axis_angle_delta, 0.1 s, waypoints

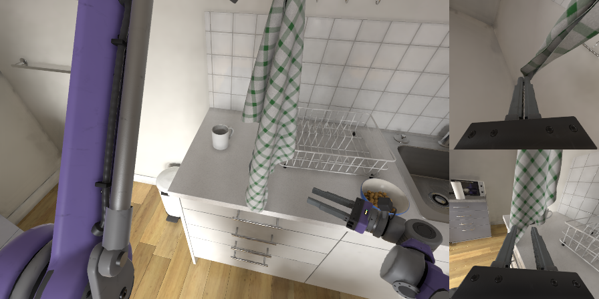R 449 -156 173, 40 91 -13, 92 -40 0, 30. L 528 25 767, 62 -73 31, 71 34 -62, 2. Camera 37 18 707, 71 16 -69, 22 -98 0

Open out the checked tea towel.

right position: -0.2 0.6 0.0; rotation: 0.15 -0.11 -0.98 2.3
left position: 0.1 -0.1 0.1; rotation: -0.63 0.77 0.00 1.1; gripper: 0.0
